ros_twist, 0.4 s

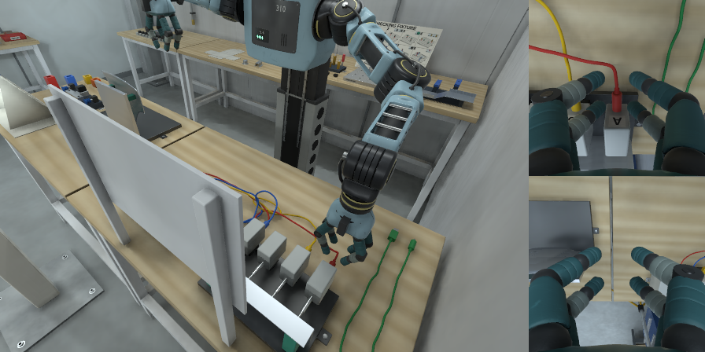R 397 -198 1149, 0 0 -100, -8 100 0, 29, tips 19 -23 131, 19 22 131, -19 23 131, -19 -23 131. L 510 528 887, 4 0 -100, -7 100 0, 24, tips 19 20 131, 19 -20 131, -19 -20 131, -19 20 131. Base. Camera 872 618 1360, -59 -50 -64, -66 75 2

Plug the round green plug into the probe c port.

right_twist: {linear: {x: 0.001, y: 0.000, z: 0.000}, angular: {x: 0.00, y: 0.00, z: 0.00}}
right_gripper: {position: 0.029}
right_thumb: {thumb_x: 0.000, thumb_y: 0.000, thumb_z: 0.000}
right_index: {index_x: 0.000, index_y: 0.000, index_z: 0.000}
right_middle: {middle_x: 0.000, middle_y: 0.000, middle_z: 0.000}
right_ring: {ring_x: 0.000, ring_y: 0.000, ring_z: 0.000}
left_twist: {linear: {x: -0.018, y: 0.000, z: 0.017}, angular: {x: 0.00, y: 0.02, z: -0.28}}
left_gripper: {position: 0.024}
left_thumb: {thumb_x: 0.000, thumb_y: 0.000, thumb_z: 0.000}
left_index: {index_x: 0.000, index_y: 0.000, index_z: 0.000}
left_middle: {middle_x: 0.000, middle_y: 0.000, middle_z: 0.000}
left_ring: {ring_x: 0.000, ring_y: 0.000, ring_z: 0.000}
cmd_vel: {linear: {x: 0.000, y: 0.000}, angular: {z: 0.000}}
